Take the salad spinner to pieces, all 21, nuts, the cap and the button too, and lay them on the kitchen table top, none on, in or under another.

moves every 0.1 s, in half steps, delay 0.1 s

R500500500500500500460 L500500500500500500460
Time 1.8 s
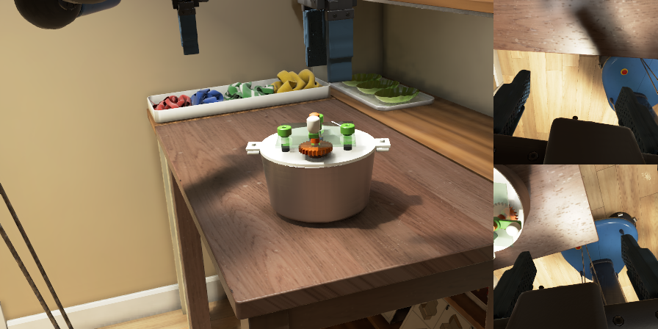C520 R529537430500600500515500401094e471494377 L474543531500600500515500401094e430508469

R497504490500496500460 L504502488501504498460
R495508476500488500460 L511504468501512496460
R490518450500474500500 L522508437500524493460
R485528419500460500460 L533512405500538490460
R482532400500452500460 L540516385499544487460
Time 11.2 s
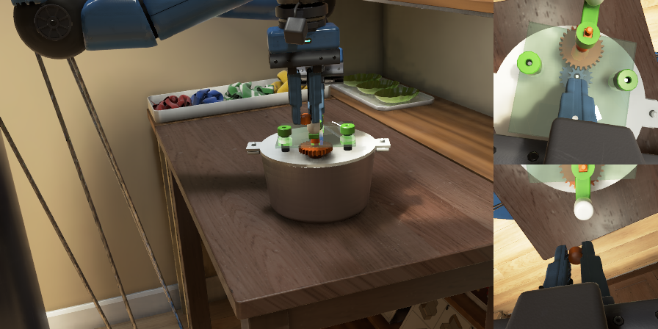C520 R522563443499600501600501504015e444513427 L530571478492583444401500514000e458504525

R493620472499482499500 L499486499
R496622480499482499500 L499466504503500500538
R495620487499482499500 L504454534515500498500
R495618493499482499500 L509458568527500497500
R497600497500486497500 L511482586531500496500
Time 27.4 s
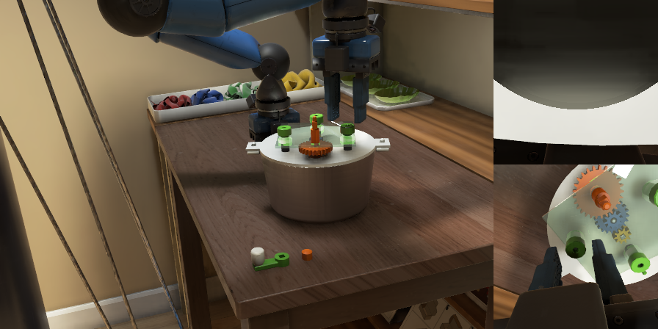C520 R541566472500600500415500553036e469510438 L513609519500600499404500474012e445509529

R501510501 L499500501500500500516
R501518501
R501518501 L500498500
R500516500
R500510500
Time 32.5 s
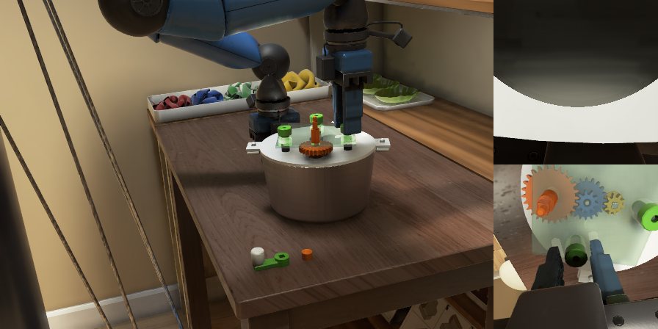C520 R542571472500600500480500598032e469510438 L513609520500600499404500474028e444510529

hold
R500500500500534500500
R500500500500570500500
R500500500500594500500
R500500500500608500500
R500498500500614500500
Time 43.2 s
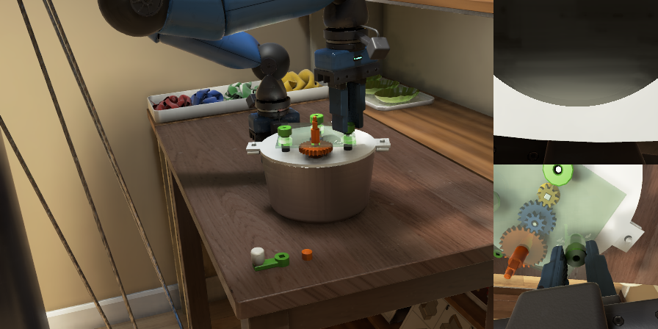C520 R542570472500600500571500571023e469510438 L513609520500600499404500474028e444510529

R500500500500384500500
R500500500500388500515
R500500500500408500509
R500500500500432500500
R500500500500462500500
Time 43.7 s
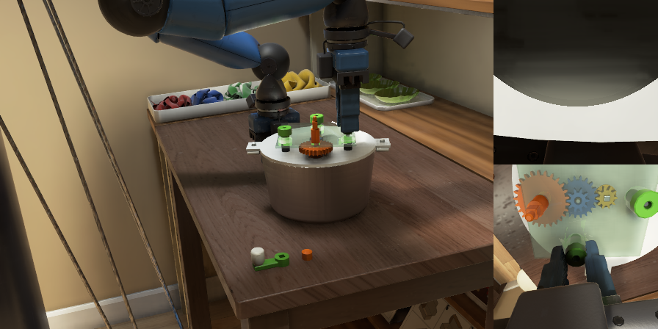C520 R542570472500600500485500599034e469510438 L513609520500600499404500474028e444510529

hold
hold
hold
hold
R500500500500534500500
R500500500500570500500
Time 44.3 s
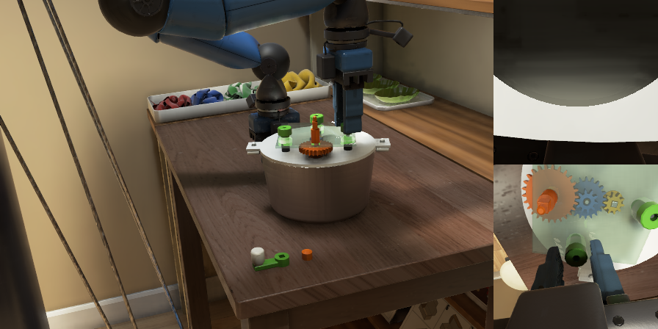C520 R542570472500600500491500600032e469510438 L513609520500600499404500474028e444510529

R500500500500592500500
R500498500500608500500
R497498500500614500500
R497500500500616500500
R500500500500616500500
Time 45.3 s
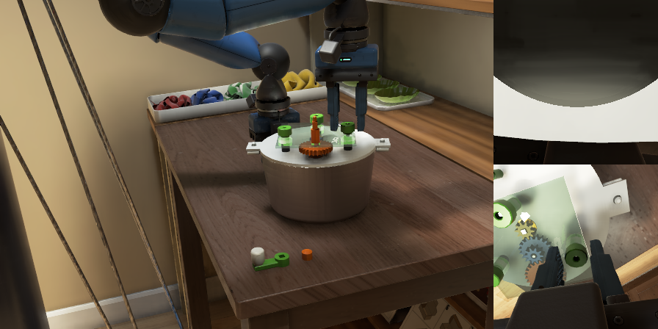C520 R542570472500600500589500454032e469510438 L513609520500600499404500474028e444510529

R500500500500616500500
R500500500500616500500
R499500499500616500500
R500500500500616500500
R500500500500616500500
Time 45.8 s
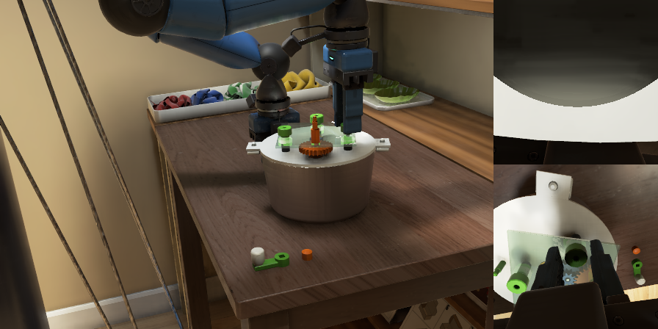C520 R542570472500600500497500400032e469510438 L513609520500600499404500474028e444510529

R500498500500614500500
R500498500500614500500
R500500500500616500500
R500500500499616499500
R500500500499616499500
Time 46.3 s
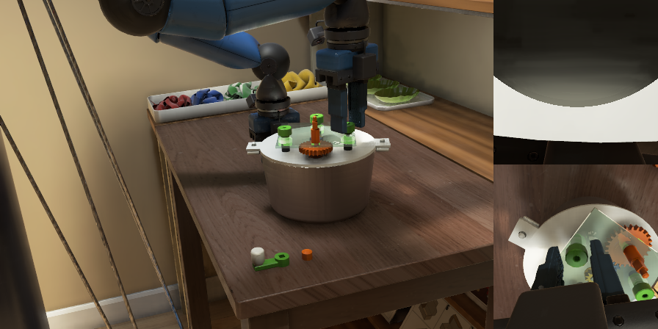C520 R542570472500600500409500459032e470510438 L513609520500600499404500474028e444510529

R499500501500616500500
R497500500500612500484
R500498500501592499500
R500498500501562499500
R500500500500504500500
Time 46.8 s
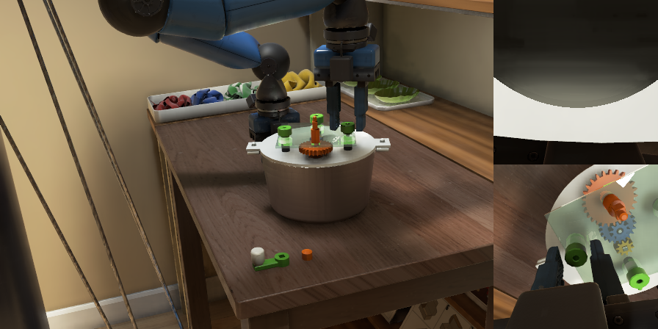C520 R542570472500600500412500547032e469510438 L513609520500600499404500474028e444510529

R499500499500446500500
R500500500500410500500
R500500500500392500500
R500500500500386500500
R500500500500384500490
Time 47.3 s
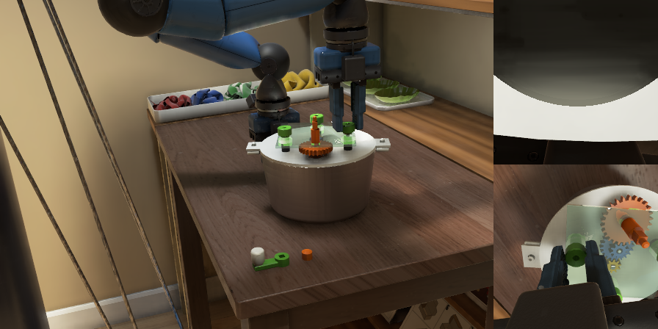C520 R542570472500600500406500467023e469510438 L513609520500600499404500474028e444510529

R500500500500384500500
R500500500500384500500
R500500500500384500500
R500500500500384500500
R500500500500384500500
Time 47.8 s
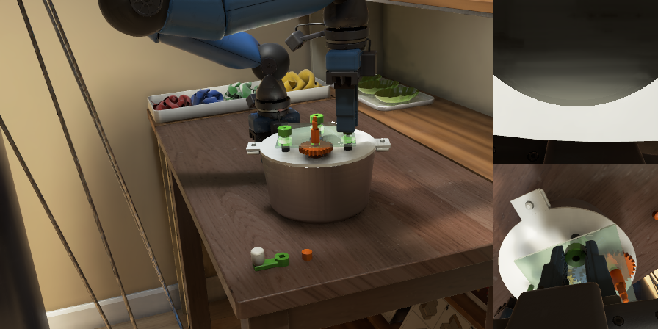C520 R542570472500600500489500401023e469510438 L513609520500600499404500474028e444510529

R500500500500384500500
R500500500500384500500
R500500500500384500500
R500500500500386500500
R500500500500384500500
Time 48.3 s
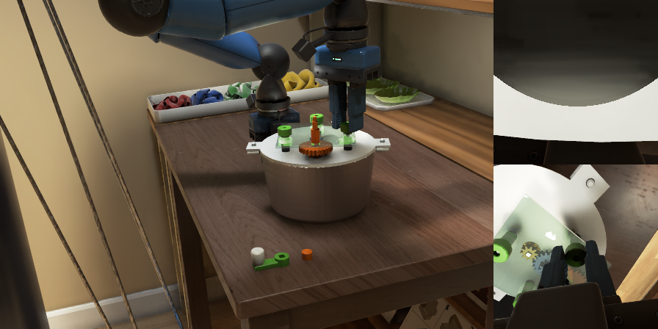C520 R542570472500600500585500447023e469510438 L513609520500600499404500474028e444510529

R500500500500384500500
R500500500500384500500
R500500500500384500500
R500500500500384500500
R500500500500384500500
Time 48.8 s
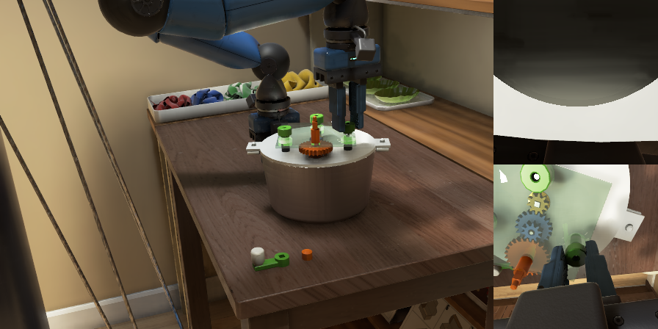C520 R542570472500600500585500553023e469510438 L513609520500600499404500474028e444510529

R500500500500384500500
R500500500500384500500
R500500500500388500514
R500500500500408500509
R500500500500432500500
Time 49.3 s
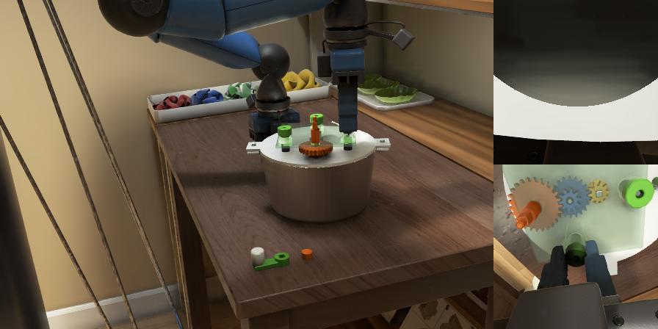C520 R542570472500600500497500600023e469510438 L513609520500600499404500474028e444510529

R500500500500462500500
hold
hold
hold
hold
R500498500500534500500
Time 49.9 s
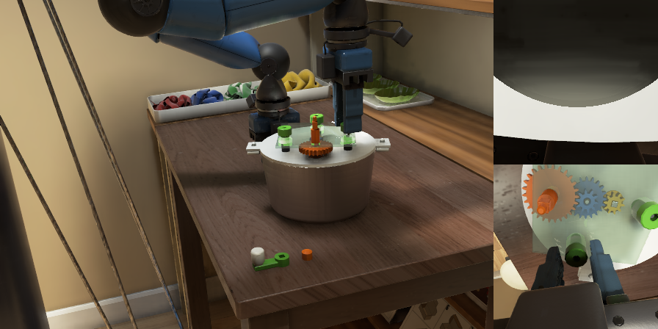C520 R542570472500600500480500598032e469510438 L513609520500600499404500474028e444510529

R500498500500570500500
R500500500500592500500
R499500501500608500500
R499500501500614500500
R499498499500616500500
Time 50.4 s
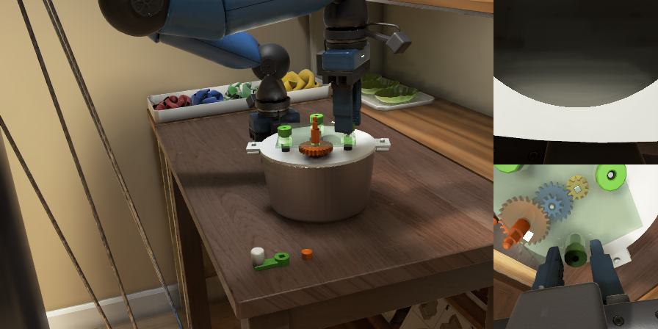C520 R542570472500600500564500577032e469510438 L513609520500600499404500474028e444510529

R499500499500616500500
R500500500500616500500
R500500500500616500500
R500498500500616500500
R500500500500616500500
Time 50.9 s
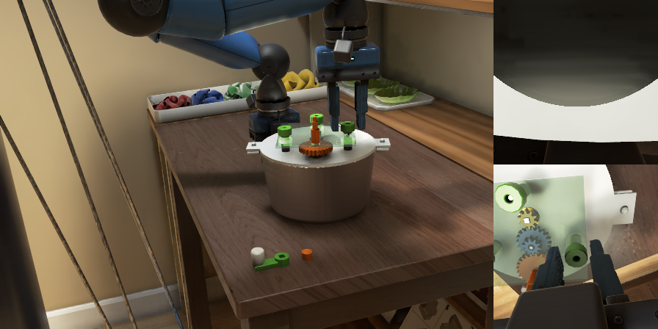C520 R542570472500600500597500475032e469510438 L513609520500600499404500474028e444510529

R500500500500616500500
R500498500500614500500
R500498500500614500500
R500500500500616500500
R500500500500616500500
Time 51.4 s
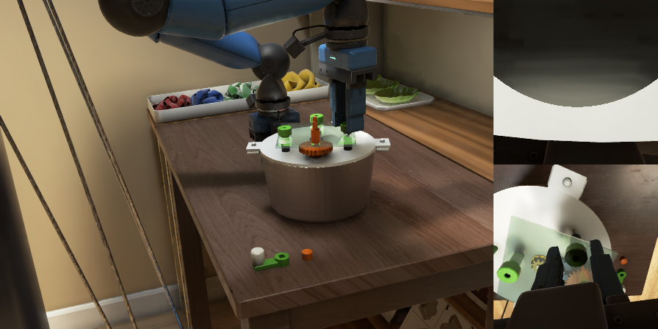C520 R542570472500600500520500402032e469510438 L513609520500600499404500474028e444510529

R500500500500616500500
R500500500500616500500
R500500500500616500500
R500498500501616499500
R497498500501616499500
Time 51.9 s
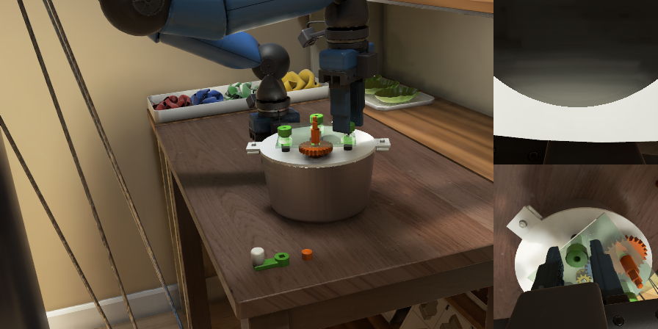C520 R542570472500600500420500440032e469510438 L513609520500600499404500474028e444510529

R497500500500614500500
R500500500500616500500
R500500500500612500484
R500500500500592500500
R500500500500562500500
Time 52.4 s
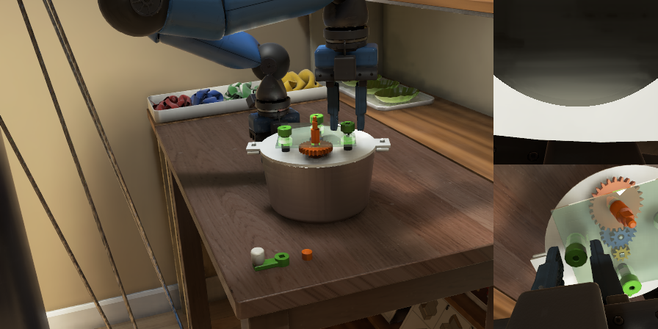C520 R542570472500600500408500538032e469510438 L513609520500600499404500474028e444510529

R500498500500504500500
R500498500500446500500
R500498500500410500500
R500498500500392500500
R500498500500386500500
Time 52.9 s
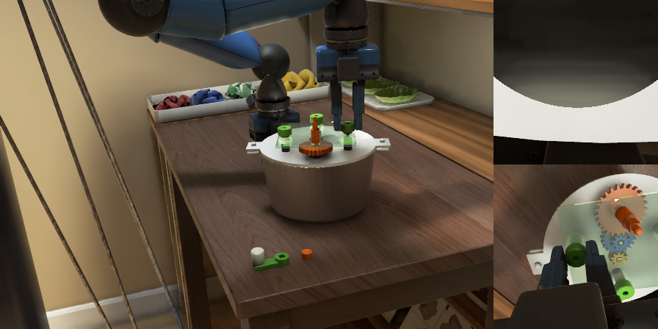C520 R542570472500600500401500488023e469510438 L513609520500600499404500474028e444510529

R500498500500384500490
R500498500500384500500
R500498500500384500500
R500498500500384500500
R500498500500384500500
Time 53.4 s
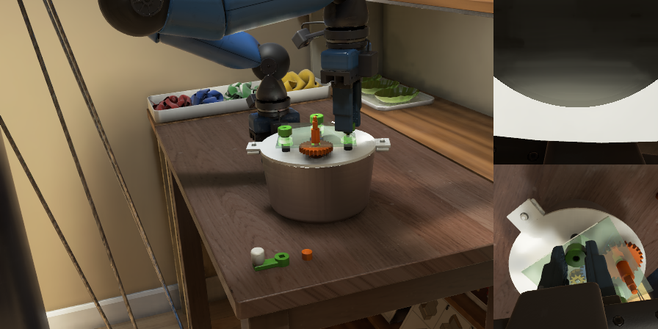C520 R542570472500600500467500406023e469510438 L513609520500600499404500474028e444510529

R500498500500384500500
R500498500500384500500
R500498500500384500500
R500498500500384500500
R500498500500384500500
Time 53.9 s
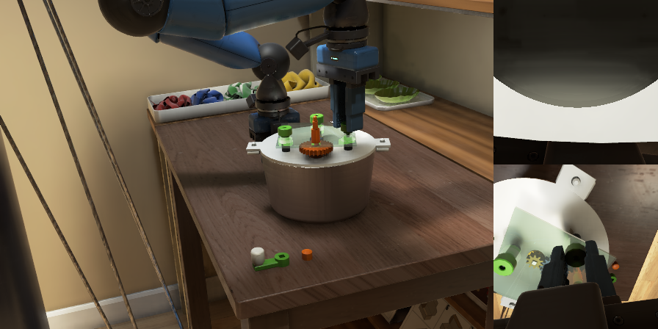C520 R542570472500600500571500429023e469510438 L513609520500600499404500474028e444510529

R500498500500384500500
R499498499500384500500
R499498499500384500500
R499498501500384500500
R499498501500384500500
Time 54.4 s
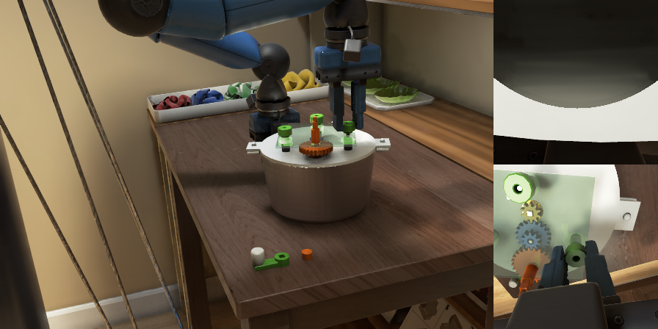C520 R542570472500600500594500533023e469510438 L513609520500600499404500474028e444510529

R500498500500384500500
R500500500500384500500
R499500499500386500500
R499500499500388500500
R500500500500406500500
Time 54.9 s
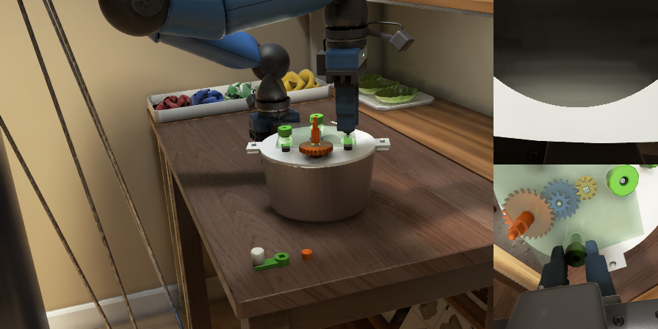C520 R542570472500600500513500599023e469510438 L513609520500600499404500474028e444510529

R500498500500432500500
R500494500500464500500
R499492499500488500500
hold
hold
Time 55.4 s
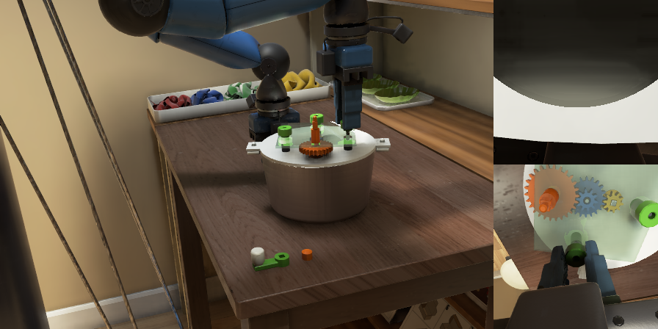C520 R542569472500600500480500598023e469510438 L513609520500600499404500474028e444510529

hold
R500492500 L500482500
R501482496500506500500 L500462500500506500508
R512468473500530500500 L500434497500538500500
R523466445500558500500 L501410493500574500500
R534502422500574500500 L507400487500592500500
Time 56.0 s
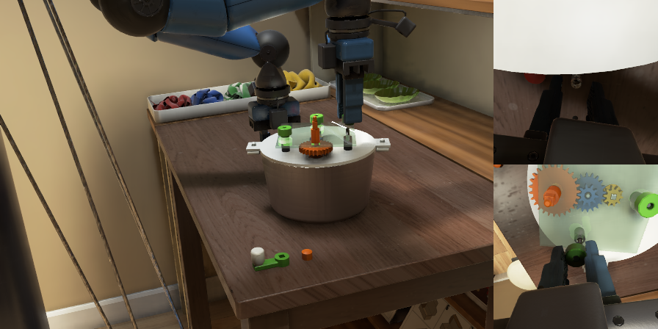C520 R544564468500600500496500600023e470510437 L513597519500600499400500494036e438511529

R540548409500584500500 L512396478501598501500
R535586424499588499500 L521400465501598501500
R526610445499588499500 L532408451500598500500
R517622467499586499500 L540426436500598500500
R509624481499584499500 L546444423501598501500
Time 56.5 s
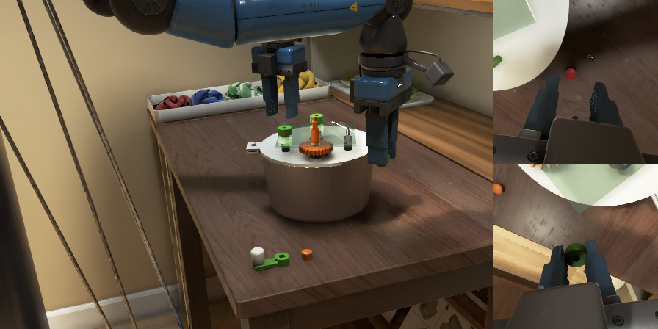C520 R552583448499600500571500571023e477508433 L519570510501600500436501577036e442510526

R502606491499572499500 L550466416500596503500
R500584497500556497500 L550484419499588501500
R501554499500532497500 L534502442500564500500
R500526500 L517514467499540499500
R499508501 L505510488499520499500
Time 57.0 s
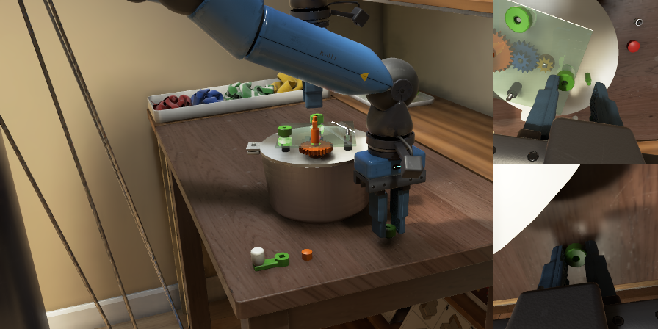C520 R553607446500600500596500527023e488503435 L531565490499600501507499600036e456504518

L499502499
hold
L500500500
R500500500500500500515 L501502499
R500500500500500500514 L501510499
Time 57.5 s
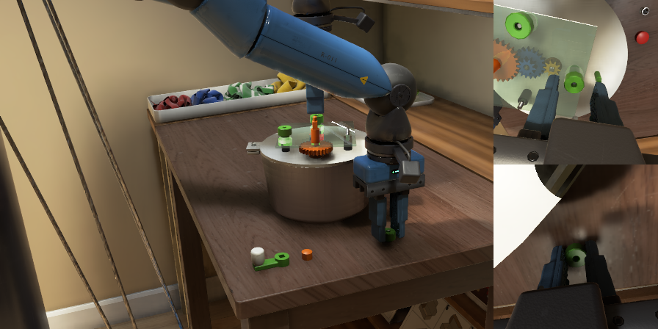C520 R553607447500600500596500527023e488503435 L531566490500600500513500599036e456504518

R500500500 L500520500
L500520500
L500516500
L500510500
hold
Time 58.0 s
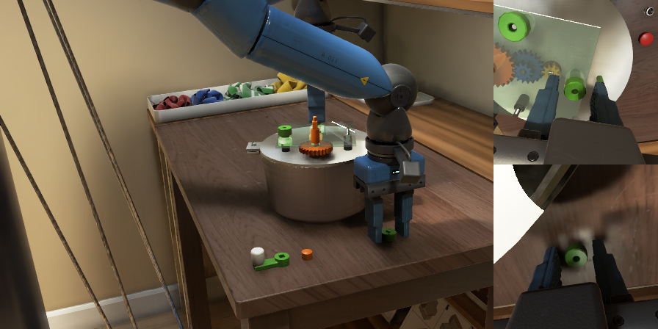C520 R553607447500600500596500527037e488503435 L531571489500600500512500599036e457504517

hold
L500498500500500500464
hold
hold
hold
hold
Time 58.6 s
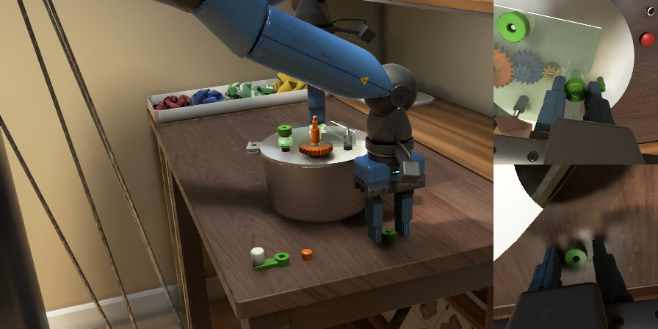C520 R553607447500600500596500527037e488503435 L531571489500600500512500599023e457504517

hold
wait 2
L499500501500466500500
L499500501500430500500
L500500500500406500500
L500500500500392500500
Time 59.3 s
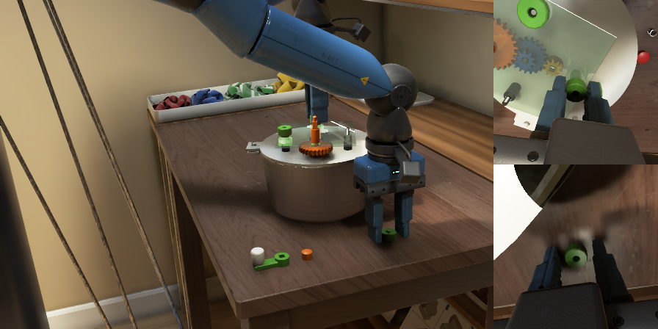C520 R553607446500600500596500527037e488503435 L531571489500600500467500594023e457504518

L500500500500386500500
L500500500500384500500
L500500500500384500500
L500500500500384500500
L500500500500384500500
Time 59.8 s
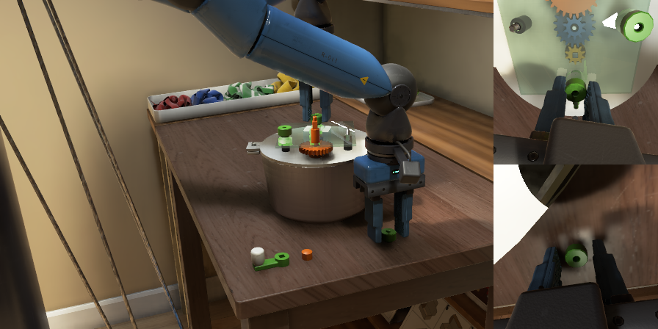C520 R553607447500600500596500527037e488503435 L531571489500600500401500512023e457504518

L500500500500384500500
L501500499500384500500
L501500499500384500500
L500500500500384500500
L500500500500384500500
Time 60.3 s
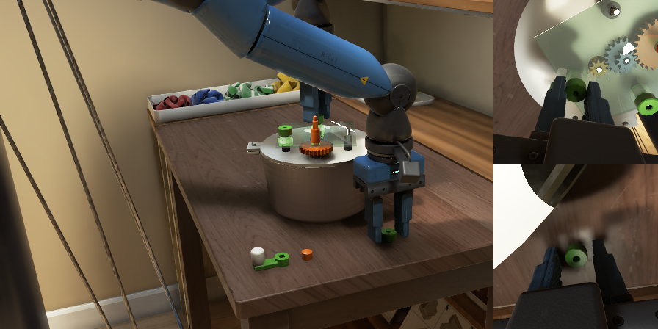C520 R553607447500600500596500527037e488503435 L531571489500600500446500416023e457504518

L500500500500384500500
L500500500500384500500
L501500501500384500500
L501500501500384500500
L501500501500384500500
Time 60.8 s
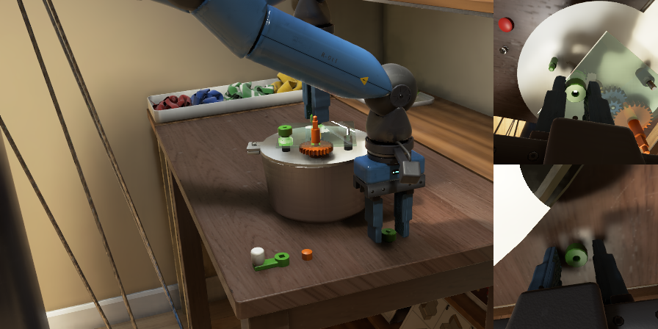C520 R553607446500600500596500527037e488503435 L531571489500600500552500415023e457504518

L501500501500384500500
L501500501500384500500
L499500501500384500500
L499500501500384500500
L499500501500388500515
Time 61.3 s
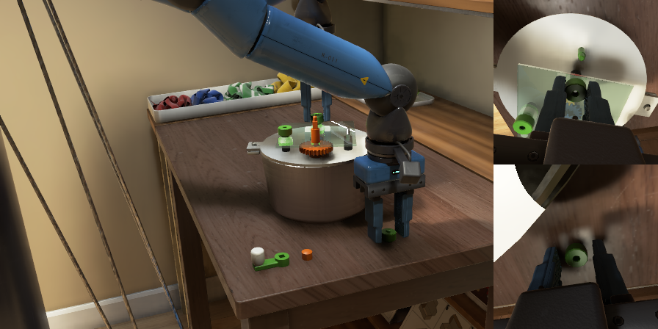C520 R553607446500600500596500527037e488503435 L531571489500600500600500510023e457504517

L499500501500408500509
L499500501500432500500
L499500501500462500500
hold
hold
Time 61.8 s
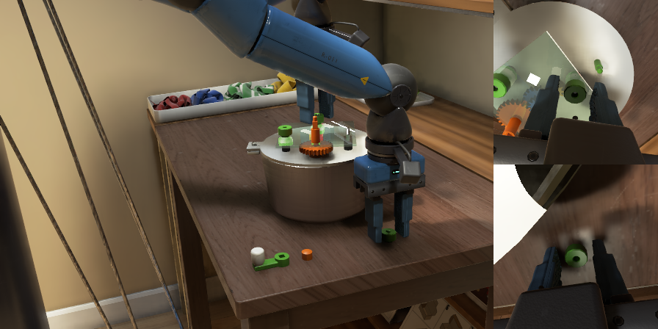C520 R553607447500600500596500527037e488503435 L531571490500600500580500560032e457504518

hold
hold
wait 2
L500500500500534500500
L500500500500570500500
L500498500500592500500
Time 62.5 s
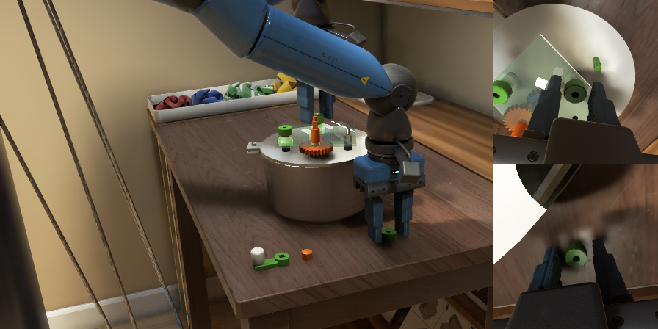C520 R553607447500600500596500527037e488503435 L531571489500600500593500536032e457504518

L500498500500608500500
L499500499500614500500
L499500499500616500500
L500500500500616500500
L499500501500616500500
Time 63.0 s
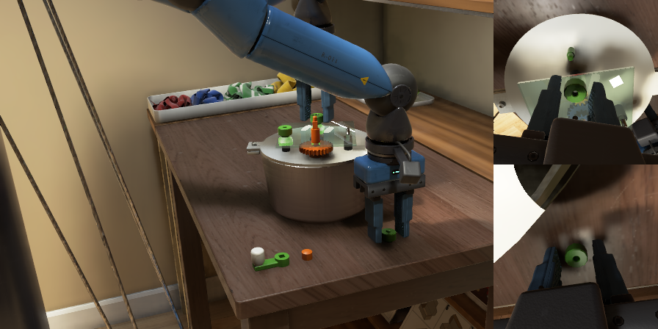C520 R553607446500600500596500527037e488503435 L531571489500600500576500435032e457504517

L499500501500616500500
L500498500500616500500
L500498500500616500500
L500500500500616500500
L500500500500614500500
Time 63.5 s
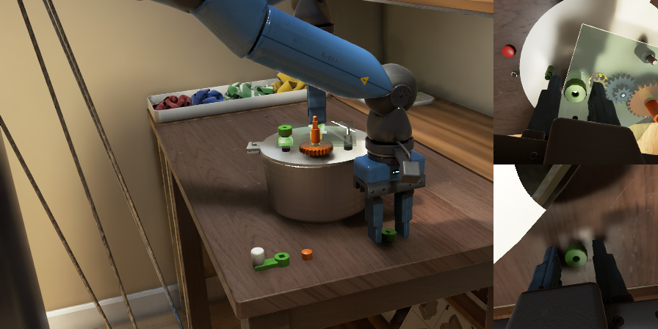C520 R553607447500600500596500527037e488503435 L531571489500600500473500404032e456504518

L500500500500614500500
L500500500500616500500
L500498500500616500500
L500498500501616499500
L500500500501616499500
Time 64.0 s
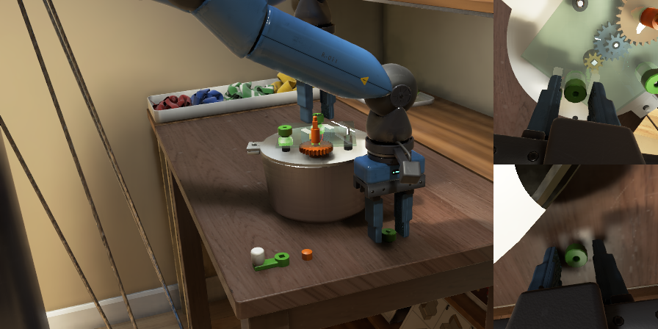C520 R553607447500600500596500527037e488503435 L531571489500600500402500482032e457504518

L499500499500616500500
L499500499500616500500
L500500500500616500500
L500500500500616500500
L500498500500616500500
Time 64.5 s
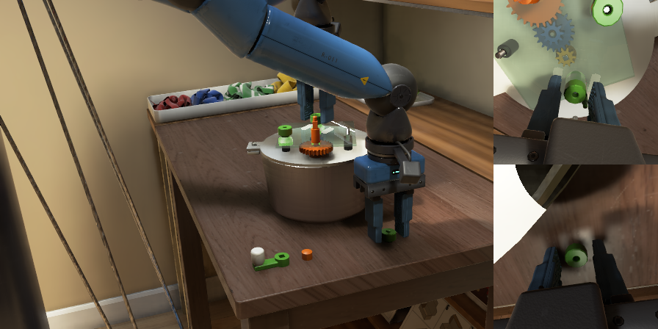C520 R553607447500600500596500527037e488503435 L531571489500600500441500580032e457504518

L499498501500612500484
L499498501500592500500
L500500500500562500500
L500500500500504500500
L500500500500446500500
